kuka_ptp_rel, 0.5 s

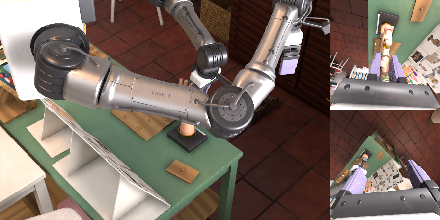R joints 75 21 -56 84 71 -115 54, 591 -122 560, 0 0 -100, 0 -100 0, 94. L joints 60 25 -91 98 67 -95 -159, 429 103 270, -15 21 -97, -81 -59 0, 21. Torso joints 622. Camera 157 -1083 1350, 9 71 -69, 99 -14 -2

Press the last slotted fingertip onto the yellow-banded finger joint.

L: PTP_REL {A1 -0.49, A2 -0.36, A3 -0.30, A4 -0.98, A5 -0.50, A6 0.67, A7 -0.38}
L: GRIP(0.0)
